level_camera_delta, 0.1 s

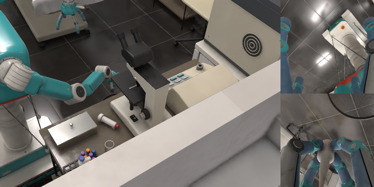R -49 1510 1466, 39 81 45, -78 2 63, 19, tips 0 -17 122, 16 0 123, 0 15 123, -16 0 123. L -285 1043 1404, 0 100 0, 57 0 -82, 126, tips 0 73 123, 73 0 123, 0 -73 123, -73 0 123. Camera 2056, 5 74 67, 100 -6 0

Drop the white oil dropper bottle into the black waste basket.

R501501500501500499486t500514493i480496489m501484492r519496490 L499501499
